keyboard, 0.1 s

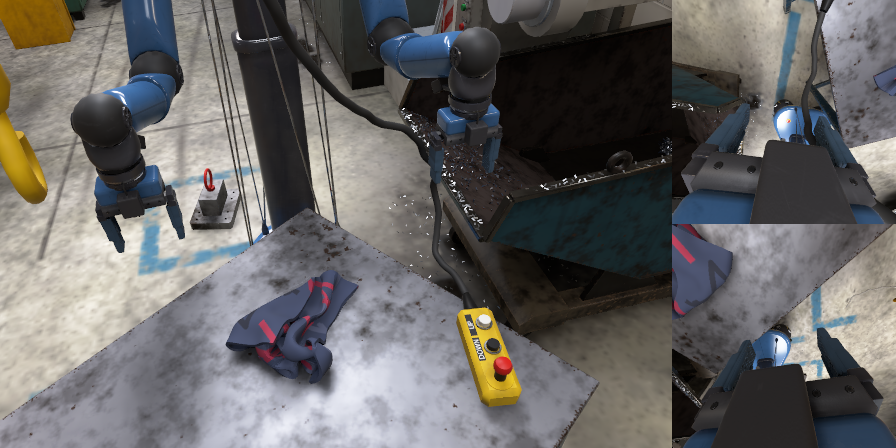R -354 581 640, 0 100 -1, -96 0 -27, 90. L 197 580 781, 0 100 -1, -97 0 -24, 93. Camera 1623, -4 67 74, 100 6 0

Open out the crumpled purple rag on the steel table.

R> d6 r1 s6 k1 q6 L> d4 r3 w1 k1 q2 x17
